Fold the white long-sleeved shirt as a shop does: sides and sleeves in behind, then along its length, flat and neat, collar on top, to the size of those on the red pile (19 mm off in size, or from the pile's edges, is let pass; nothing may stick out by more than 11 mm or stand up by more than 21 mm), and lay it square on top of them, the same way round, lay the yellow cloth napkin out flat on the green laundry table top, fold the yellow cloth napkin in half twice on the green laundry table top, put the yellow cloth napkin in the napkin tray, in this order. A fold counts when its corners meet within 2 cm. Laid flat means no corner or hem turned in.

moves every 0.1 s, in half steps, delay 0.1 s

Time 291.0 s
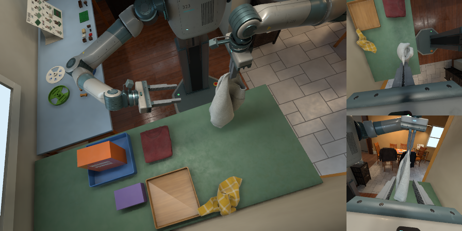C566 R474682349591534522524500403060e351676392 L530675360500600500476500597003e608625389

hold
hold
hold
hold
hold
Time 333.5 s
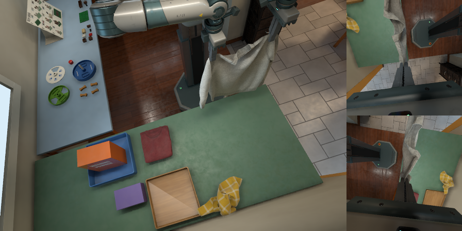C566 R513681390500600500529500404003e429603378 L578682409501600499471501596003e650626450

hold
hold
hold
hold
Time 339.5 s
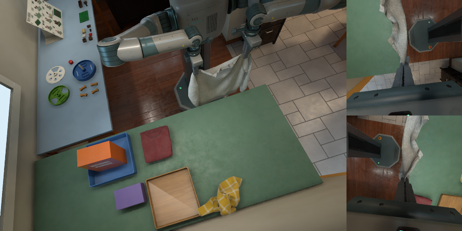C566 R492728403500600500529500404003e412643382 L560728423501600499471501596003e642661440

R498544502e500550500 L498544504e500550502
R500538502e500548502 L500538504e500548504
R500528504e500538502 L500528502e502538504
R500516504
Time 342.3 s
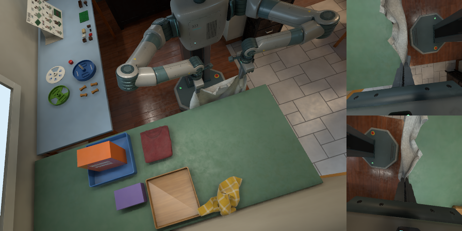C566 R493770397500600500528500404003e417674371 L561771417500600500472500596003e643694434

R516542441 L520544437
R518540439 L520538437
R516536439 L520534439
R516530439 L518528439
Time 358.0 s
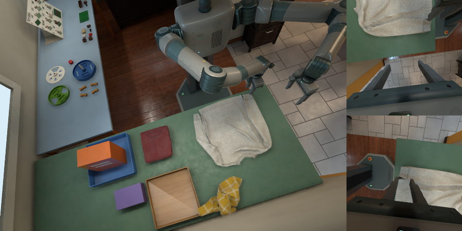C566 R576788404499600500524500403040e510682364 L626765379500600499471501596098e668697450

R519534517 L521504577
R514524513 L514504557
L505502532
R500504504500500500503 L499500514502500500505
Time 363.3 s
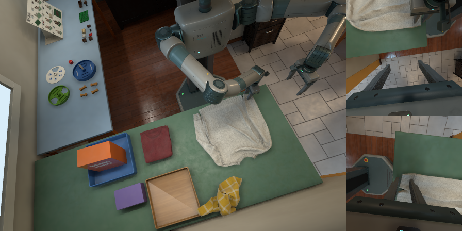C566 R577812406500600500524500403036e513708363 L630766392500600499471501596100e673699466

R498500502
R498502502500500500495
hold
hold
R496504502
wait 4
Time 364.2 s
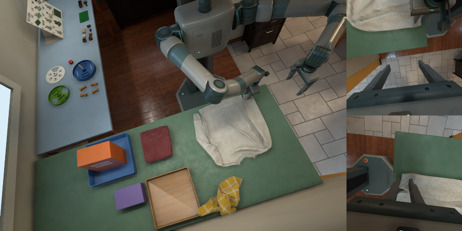C566 R577812406500600499524499403031e514708363 L630766392500600500471501596100e673699466

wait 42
R498504502502502500492
hold
hold
hold
R496504504500500500496
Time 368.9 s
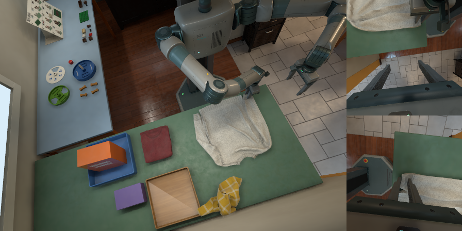C566 R577812406501600500523500403024e513708363 L630766392500600500471501596100e673699466

hold
R496502504500500500493
hold
R496504502
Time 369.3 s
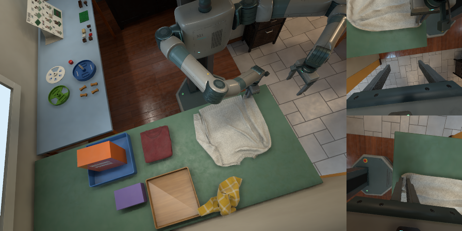C566 R577812406501600499523499403013e514708363 L630766392500600500471500596100e673699466

hold
R496504502502500502496
hold
R498504502502500500497
hold
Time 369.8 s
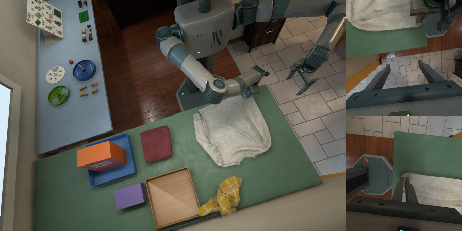C566 R577812406500600500523500403009e514708363 L630766392500600500471501596100e673699466

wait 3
R496502504
hold
R498504502
R498504502
hold
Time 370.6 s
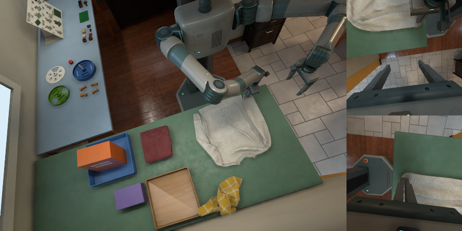C566 R577812406500600500523500403005e513708363 L630766392500600500471500596100e673699466

hold
R498502502
hold
R498504502
hold
hold
hold
R498502502
hold
hold
R498504502
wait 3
R498502502
hold
R498504502
hold
hold
R498502502
hold
R498504502
hold
hold
R498502502
hold
R498504502
hold
hold
R498502502
hold
R498504502
hold
hold
R498502502
hold
R498504502
hold
hold
R498502502
hold
R498504502
hold
hold
R498502502
hold
hold
R498494502
R498482500
R500462494
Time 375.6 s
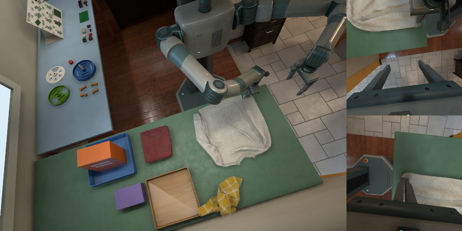C566 R577812406500600500523500403005e513708363 L630766392500600500471500596100e673699466

R502442488
R503430484
R503424482500500502500
R503420480500504502500e488448496
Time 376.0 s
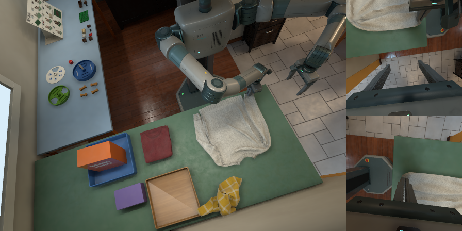C566 R578802404500600500523500403005e511703362 L630766392500600500471501596100e673699466

R503418476500508502500
R503422472500510500500
R501426466500512500500
R503430462500512500500
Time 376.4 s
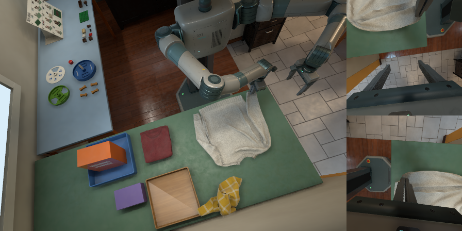C566 R579788399500600500519500402005e509694361 L630766392500600500471500596100e673698466

R504432458500512500500
R506432458500510500500
R506432456500512500500e484464499
R508434458500512500500
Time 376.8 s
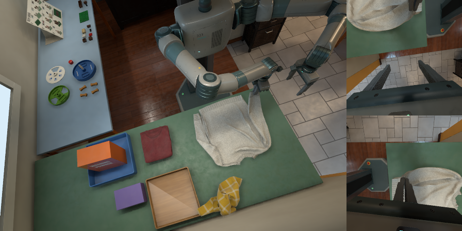C566 R580776392500600500512500401005e505688359 L630766392500600500471500596100e673698466

R508436456500514500500
R506436454500518500500
R506436450498522500500
R504438446498526500500
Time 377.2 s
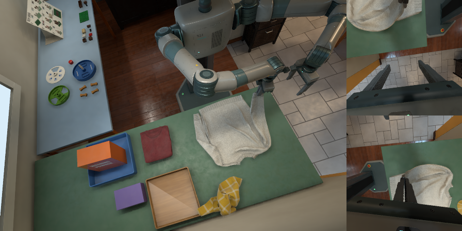C566 R582765384500600501503501400005e502682359 L630766392500600500471501596100e673698466

R504438444500526500500
R506440442500528500500e494474504
R508444440500528500500
R508448438498526500500
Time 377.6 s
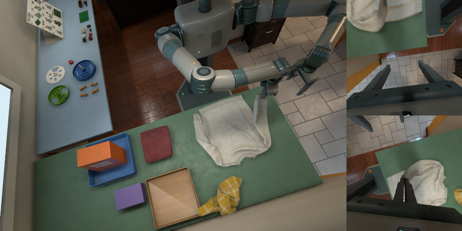C566 R583755374500600501487501401005e500677360 L630766392500600500471500596100e673698466

R506452436498526500500
R504456436498526500500
R504460434500528498500
R507462432500528498500e512494510
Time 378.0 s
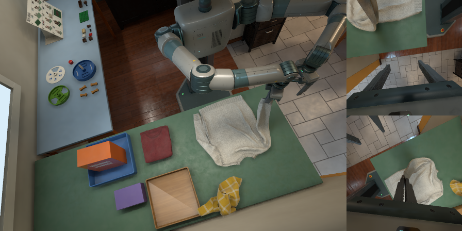C566 R585747362499600500471500404005e500674360 L630766392500600500471500596100e673698466

R507464428500528500500
R505468430498526500500
R502472434498524500500
R500480448498520500500
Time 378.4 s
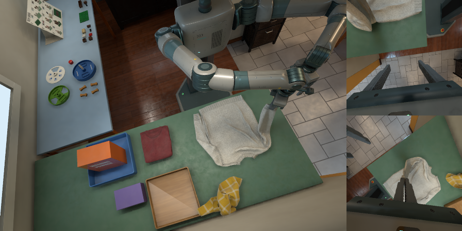C566 R586741350500600501456501410005e501673362 L630766392500600499471501596100e673699466

R499486464498514500500
R501492480498508500500
hold
hold
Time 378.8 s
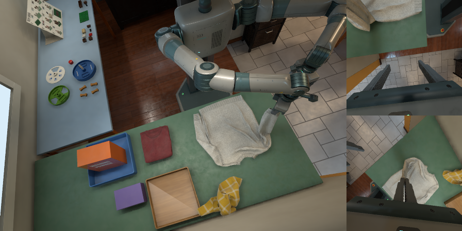C566 R587739343500600500448500414005e503673363 L630766392500600500471501596100e673699466

hold
hold
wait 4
L492498504500496500503
L486498507500490500494
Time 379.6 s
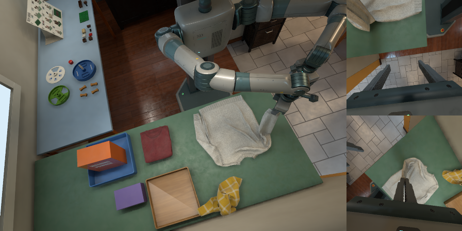C566 R587739343500600500448500414005e504673363 L630766392500600500471500596100e673699466

L472498511500480500500
L457500514500472500494
L449502516500464500500
L445504518500462500495
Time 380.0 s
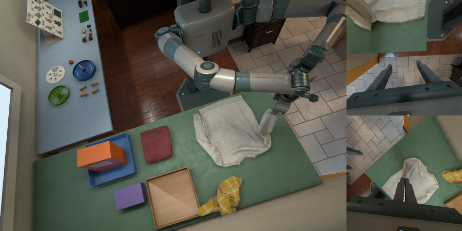C566 R587739343500600500448500414005e504673363 L626766394500600500459501591088e672699465

L443508518500460500500
L441510518500460500495
L441512516500460500500
L443512516500460500494
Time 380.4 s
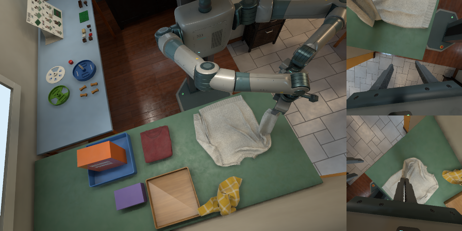C566 R587739343500600500448500414005e504673363 L616768397501600499438501579078e672699461

L443512516500460502500
L445514516500460502495
L443516516500462502500
L441518516500462500495e488500458
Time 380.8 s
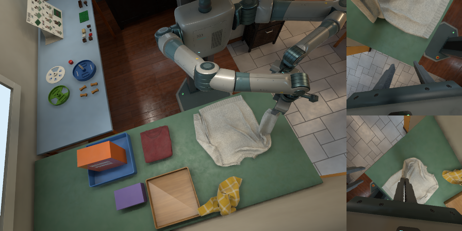C566 R587739343500600500448500414005e504673363 L607771399500600499421501561067e670699456

L441518516502460500500
L441520514502460500495
R496498502 L442520512500460500500
L444522512500460500495
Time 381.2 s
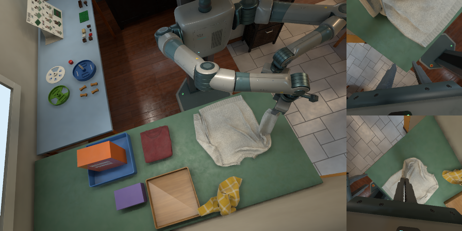C566 R587739343500600500448500414005e504673363 L597774401501600500409501541057e668699448

L444524512500460502500
L442526510500460502496
L440530508500460502500
L440534506500460500495
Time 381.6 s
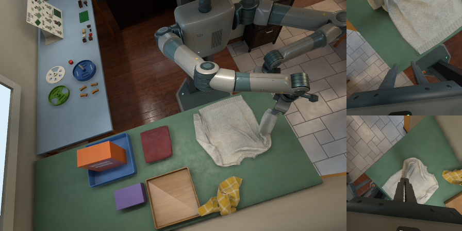C566 R587739343500600500448500414005e504673363 L587779403501600500402500518048e664702439

L440540508500462500500e468526439
L442544506500462500495
L442548506500460500500
L440550506500460500496
